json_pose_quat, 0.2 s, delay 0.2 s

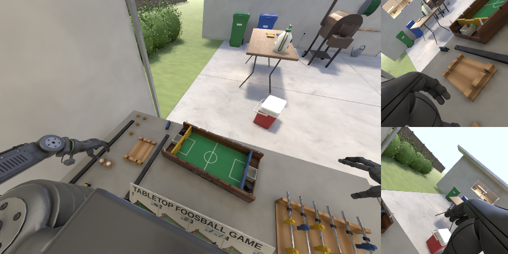R 428 -366 295, 39 14 -91, 86 31 41, 81, tips 13 -10 103, 18 89 104, 3 89 105, -11 90 102, -24 88 86. L 263 552 126, 1 -2 -100, -98 22 -1, 38, tips 12 -14 105, 20 -64 105, 6 -65 106, -8 -34 55, -18 -33 50. Base. Camera 123 29 682, 62 24 -75, 36 -93 0
{"right": {"position": [0.428, -0.366, 0.295], "rotation": [0.121, 0.564, 0.799, 0.170], "gripper": 0.081, "thumb": [0.013, -0.010, 0.103], "index": [0.018, 0.089, 0.104], "middle": [0.003, 0.089, 0.105], "ring": [-0.011, 0.090, 0.102], "little": [-0.024, 0.088, 0.086]}, "left": {"position": [0.263, 0.552, 0.126], "rotation": [0.003, 0.626, -0.779, 0.010], "gripper": 0.038, "thumb": [0.012, -0.014, 0.105], "index": [0.020, -0.064, 0.105], "middle": [0.006, -0.065, 0.106], "ring": [-0.008, -0.034, 0.055], "little": [-0.018, -0.033, 0.050]}, "base": [0.000, 0.000, 0.000]}

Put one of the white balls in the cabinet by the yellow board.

{"left": {"position": [0.258, 0.569, 0.080], "rotation": [-0.001, 0.638, -0.770, 0.002], "little": [-0.017, -0.033, 0.049]}}
